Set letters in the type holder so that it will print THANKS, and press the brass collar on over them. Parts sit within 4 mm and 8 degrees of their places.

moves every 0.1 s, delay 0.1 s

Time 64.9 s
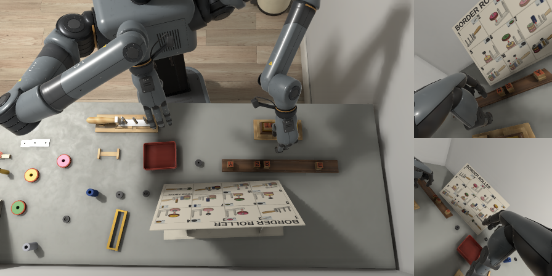C575 R463707331500600500526500403096t517487622i529606623m506607625r482607621e380674313 L556748312500600500474500597020t517479624i526429625m506456575r487460567e568662417

L484508481
L481513476500501500500
L479517476
L480519478
L486521484
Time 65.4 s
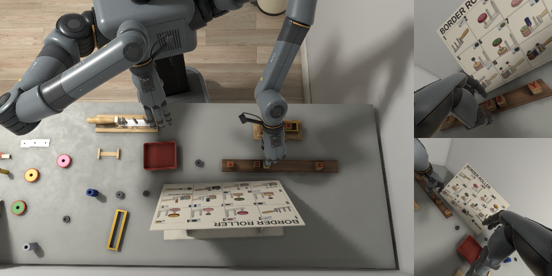C575 R463707331500600500526500403096t517487622i529606623m506607625r482607621e380674313 L546756301500600501475500597020t517479624i526429625m506456575r487460567e560655396

L491522489
L495520493
L498517496500501501500
L499513499
L500508500
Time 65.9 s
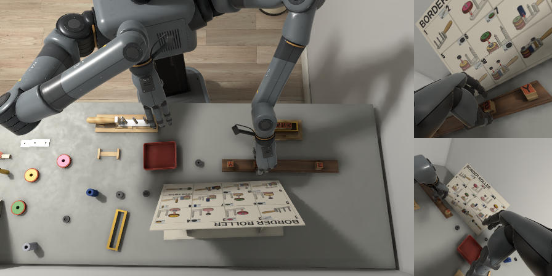C575 R463707331500600500526500403096t517487622i529606623m506607625r482607621e380674313 L543766297500600501476499597020t517479624i526429625m506456575r487460567e560661388

hold
L500500500
hold
hold
hold
L500501501499500500500
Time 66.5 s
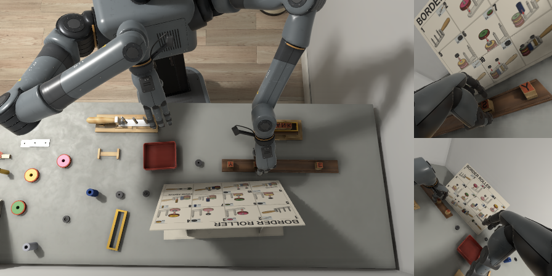C575 R463707331500600500526500403096t517487622i529606623m506607625r482607621e380674313 L543766297499600501476499597020t517479624i526429625m506456575r487460567e560661388

hold
hold
hold
Lt500497500i500503500
Lt500495500i499505500
Lt500495500
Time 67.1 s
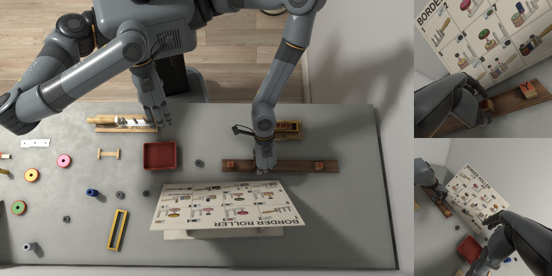C575 R463707331500600500526500403096t517487622i529606623m506607625r482607621e380674313 L543767297499600500476500597018t517478624i526431625m506456575r487460567e561662388

Lt500495500i499505500
Lt500496500i499505500
Lt500496500i499505500
Lt500496500i499506500
Lt501500500i500501500
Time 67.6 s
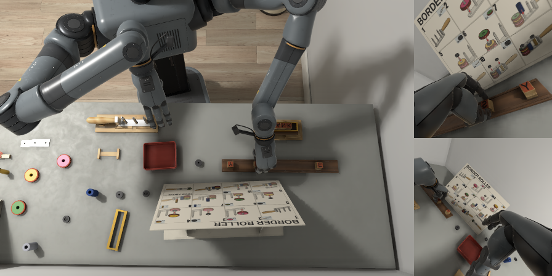C575 R463707331500600500526500403096t517487622i529606623m506607625r482607621e380674313 L543767297499600500476500597007t517471624i525438625m506456575r487460567e561662388

Lt501495499i500505498m500500499r500500499
Lt501490497i499510496m500500497r500500497
Lt501487496i499513495
Lm500500497r500500497
Lt502487497i499513496m500500497r500500497
